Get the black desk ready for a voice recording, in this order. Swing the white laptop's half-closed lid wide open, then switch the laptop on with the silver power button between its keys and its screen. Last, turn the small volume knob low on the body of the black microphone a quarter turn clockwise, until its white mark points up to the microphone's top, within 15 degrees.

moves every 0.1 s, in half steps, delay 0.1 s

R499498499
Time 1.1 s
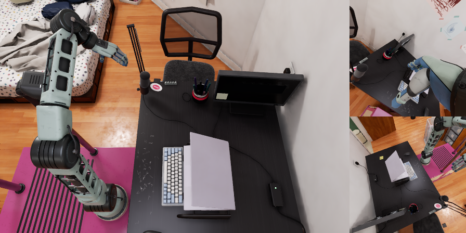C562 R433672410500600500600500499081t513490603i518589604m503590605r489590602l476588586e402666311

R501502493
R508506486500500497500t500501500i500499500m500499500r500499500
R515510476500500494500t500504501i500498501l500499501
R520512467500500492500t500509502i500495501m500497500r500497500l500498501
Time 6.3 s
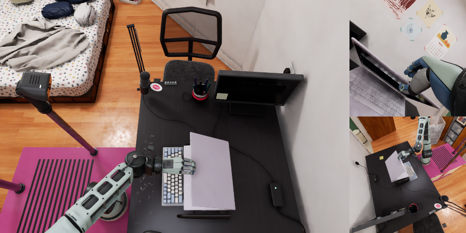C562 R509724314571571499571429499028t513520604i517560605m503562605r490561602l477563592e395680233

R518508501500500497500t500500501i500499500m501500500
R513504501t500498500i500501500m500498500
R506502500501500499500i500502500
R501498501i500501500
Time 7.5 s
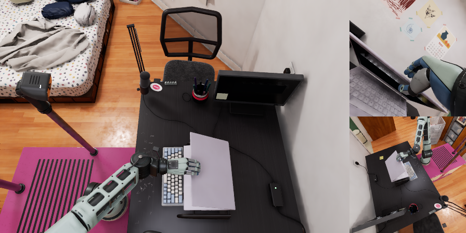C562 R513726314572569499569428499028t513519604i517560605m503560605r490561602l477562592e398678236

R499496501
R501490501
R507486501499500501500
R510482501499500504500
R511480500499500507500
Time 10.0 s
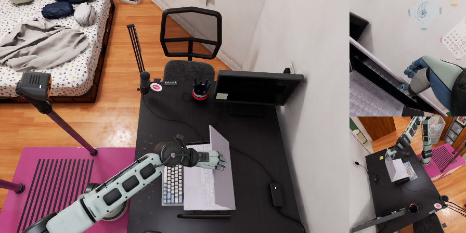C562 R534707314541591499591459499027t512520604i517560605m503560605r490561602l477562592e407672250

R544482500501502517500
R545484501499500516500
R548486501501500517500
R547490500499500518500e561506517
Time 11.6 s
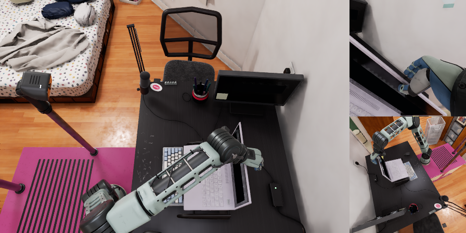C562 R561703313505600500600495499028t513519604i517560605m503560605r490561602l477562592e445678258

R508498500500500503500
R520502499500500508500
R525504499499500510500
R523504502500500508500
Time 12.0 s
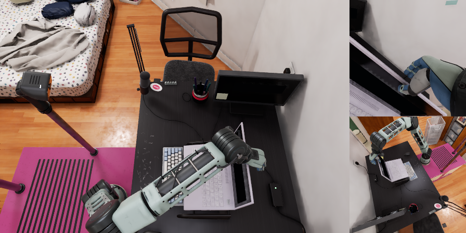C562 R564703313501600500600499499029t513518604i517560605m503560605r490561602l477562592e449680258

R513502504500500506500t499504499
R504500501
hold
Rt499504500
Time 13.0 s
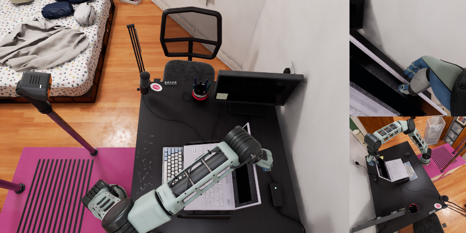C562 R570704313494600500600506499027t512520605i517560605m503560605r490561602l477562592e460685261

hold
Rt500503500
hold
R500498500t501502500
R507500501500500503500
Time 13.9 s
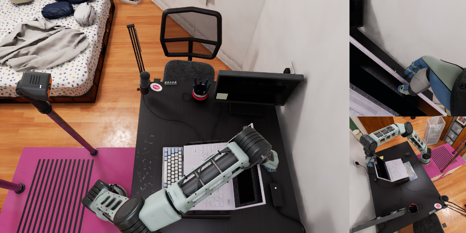C562 R574705313488599500599512499029t512518605i517560605m503560605r490561602l477562592e467689263

R501498501t501504499
hold
hold
R501498501
R506500503500500503500
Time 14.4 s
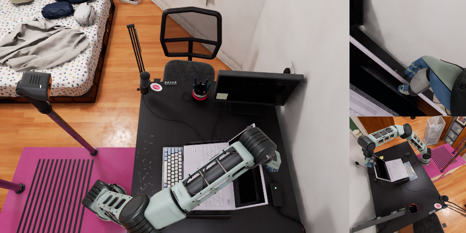C562 R575706313486599500599514499028t512519604i517560605m503560605r490561602l477562592e469690264

hold
hold
hold
hold
R507500501
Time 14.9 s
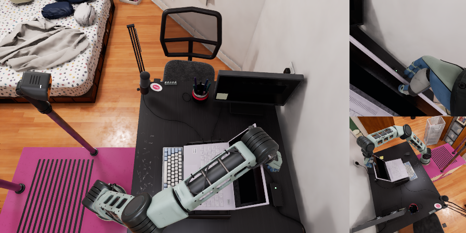C562 R576706313484599500599516499028t512519604i517560605m503560605r490561602l477562592e471691265

R514502500500500503500
R517504499
R516504501500500503500
R510502501500500503500
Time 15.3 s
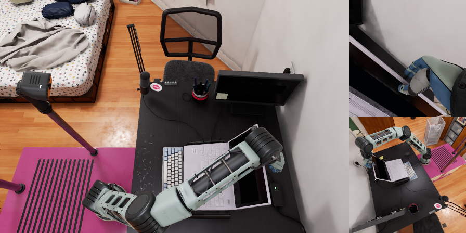C562 R579707313483599500599517499029t513518604i517560605m503560605r490561602l477562592e474693267

Rt501507499
Rt501508499
Rt501509499
R497498500t501510499
R492496500500500497500
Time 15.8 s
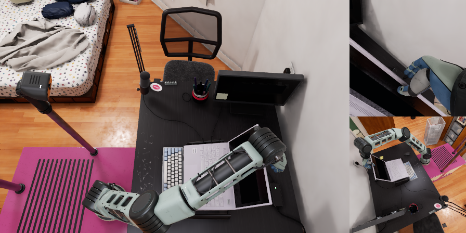C562 R580707313482598500598518499031t513516605i517560605m503560605r490561602l477562592e476694268

R486492500t501510499
R489490500t501510499
R497488500
R503474500500500494500
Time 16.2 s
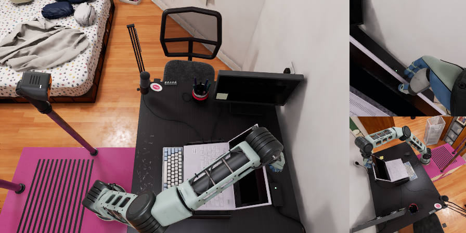C562 R579706313483598500598517499027t513521605i517560605m503560605r490561602l477562592e474693267

R503460500500500492500
R494456500500500489500t500505498
R486460500500500489500t500501499
R487476499500500492500t499495500
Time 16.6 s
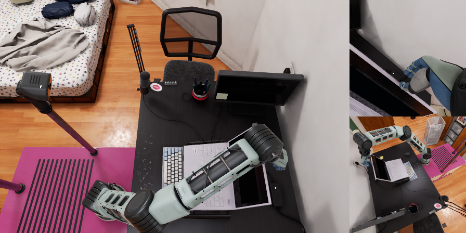C562 R579699313489599500599511499021t514526603i517560605m503560605r490561602l477562592e473691268

R493490499t499493501
R497496500
hold
R496498502
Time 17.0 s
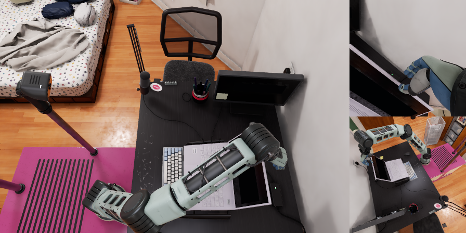C562 R578697313491600500600509499027t513520604i517560605m503560605r490561602l477562592e470690267

R487494499500500497500
R477490498501500496500
R467490494500500494500
R462494491500500492500
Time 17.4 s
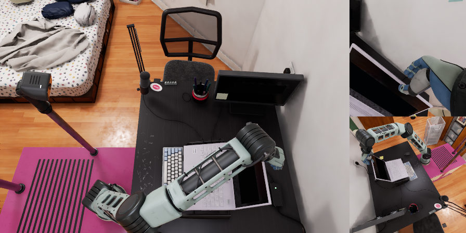C562 R575696312494600500600506499028t512520604i517560605m503560605r490561602l477562592e467688266

R450496486500500489500
R446506479501500487500
R445514473500500486500
R447522469500500486500
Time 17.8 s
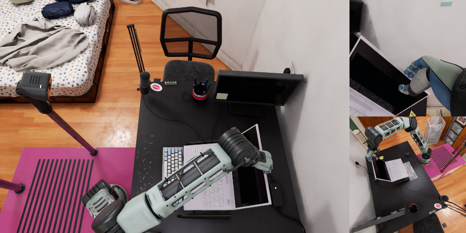C562 R565697309502600500600498499028t512520604i517560605m503560605r490561602l477562592e452681259

R450526469501500487500
R452530466501500487500
R458530466500500489500
R461532466500500489500
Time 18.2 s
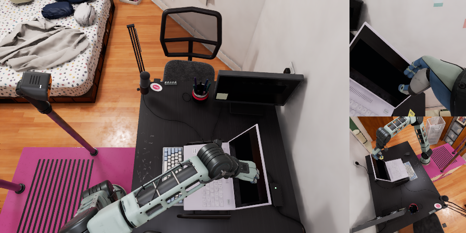C562 R555703302513599500599487499028t512520604i517560605m503560605r490561602l477562592e433675253

R467534468500500489500
R469536468501500490500
R471540470501500490500
R472544468500500492500
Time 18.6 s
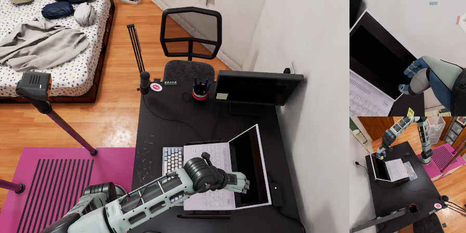C562 R549712294521598500598479499028t512520604i517560605m503560605r490561602l477562592e419674249

R474548470498500490500e460500487
R476550470500500492500e461500488
R481546474500500492500e469498495
R487538476500500492500
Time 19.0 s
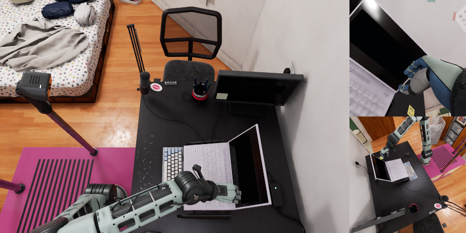C562 R544722287527596499596473499028t512520604i517560605m503560605r490561602l477562592e410674247

R492528482
R494520486500500497500
R496510493
hold
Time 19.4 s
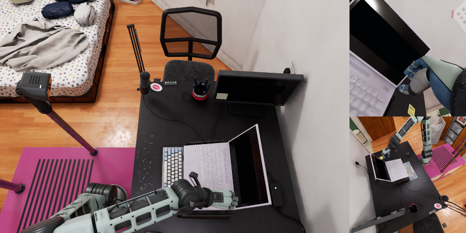C562 R542728284531595499595469499028t512520604i517560605m503560605r490561602l477562592e406673247

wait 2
Rt504501501i500504500m500501500
Rt524513498i501520500m500511503r499504501
Rt540530488i503539493m500535501r498521501l498507499
Rt540545473i504547484m500550493r497540495l494518496
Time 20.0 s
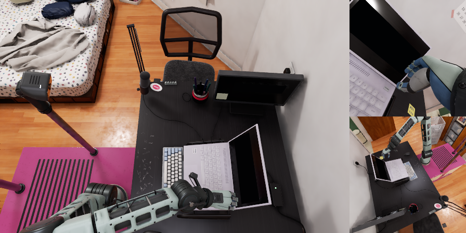C562 R542729284531595499595469499031t526525605i518571606m503566607r489563603l477562592e406673248

Rt519552463i504538480m501552482r497550484l492531489
Rt497543467r497540480l493530485
Rt488526481i501509492l496521487
Rt493509493i499500500m500503497l498509492
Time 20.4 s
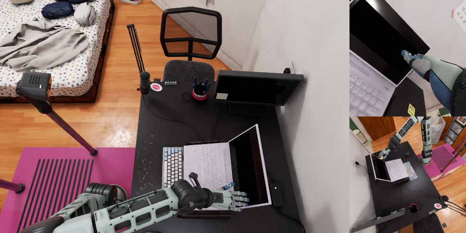C562 R542729284531595499595469499026t555580566i522615587m504622592r486616588l469595580e406673248

Rt496495504i494482514m499481511r500497502l499501498
Rt494482510i491454522m499442512r502458517l501481510
Rt485470511i494433517m501419484r505423501l508449506
Rt476463502i498441506m502435462r506423469l512437482
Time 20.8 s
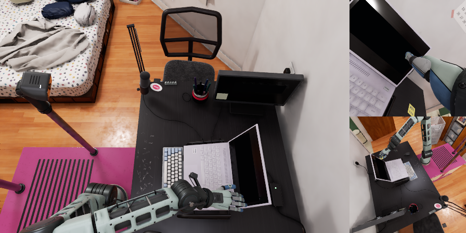C562 R542729284531595499595469499000t546575571i515588604m503586605r486597598l468589584e406673248

Rt476468496i501465498m502469461r504454459l511454464
Rt483479496
Rt492491497i500498500m500499493l503498487
Rt496498497i500498499r500499495l501500495
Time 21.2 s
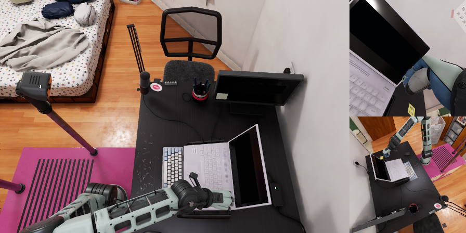C562 R542729284531595499595469499000t521539571i514543605m505537564r491534561l481533553e406673248

R499502501t498498498i500497499r500500495
R501508501501500499500i500498500
R504516501500500497500t499499499
R506522500t499500499
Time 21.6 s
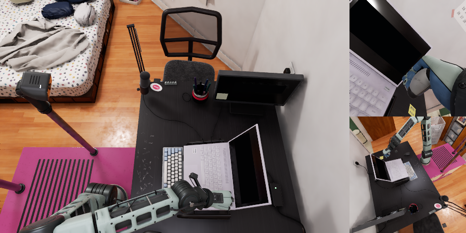C562 R543730284531595500595469499000t518537569i514540604m505537562r491534555l481533550e406673249

R507530501500500497500
R510538501e512482555
R511544502498500496500e516478576
R511546502498500496500
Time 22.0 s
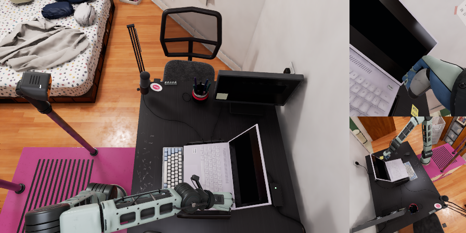C562 R545738283533594500594467499000t518537568i514540605m505537562r491534555l481533550e408670257

R507538501500500497500
R504522501
R501512501
R500510500
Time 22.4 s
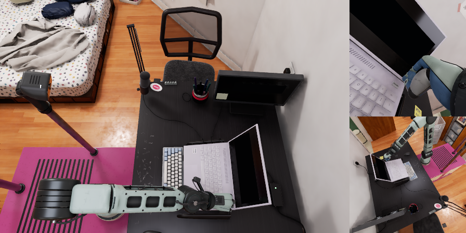C562 R547745284534594499594466499000t518537568i514540605m505537562r491534555l481533550e412666275

R500512503
R500510503e510496548
R500504503500500497500e507498537
R500504500e506500520
